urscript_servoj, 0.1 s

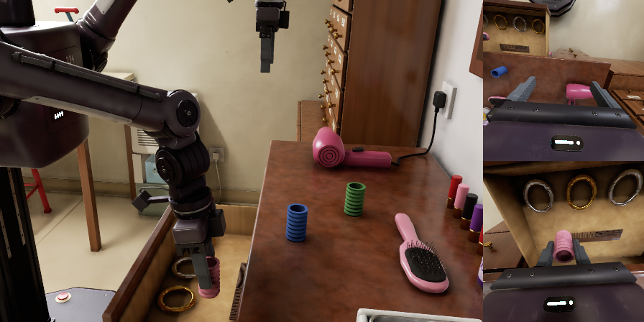R joints -57 132 46 111 -60 5 148, 492 -250 738, 17 0 -99, 0 100 0, 37. L joints 144 2 -146 62 -84 69 124, 556 151 1032, 0 0 -100, 0 100 0, 110. Torso joints 525. Camera 623 -855 1195, -11 92 -38, 99 13 1
servoj([-0.9972, 2.3011, 0.8021, 1.9369, -1.0491, 0.0847, 2.5842]) # right
rq_move(170) # right
servoj([2.5205, 0.0363, -2.5461, 1.0857, -1.4733, 1.2087, 2.1609]) # left
rq_move(0) # left
set_torso([0.525])

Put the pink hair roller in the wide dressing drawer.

servoj([-1.0196, 2.3310, 0.7434, 1.9276, -0.9726, 0.0576, 2.5942]) # right
rq_move(175) # right
servoj([2.5213, 0.0359, -2.5476, 1.0853, -1.4738, 1.2104, 2.1596]) # left
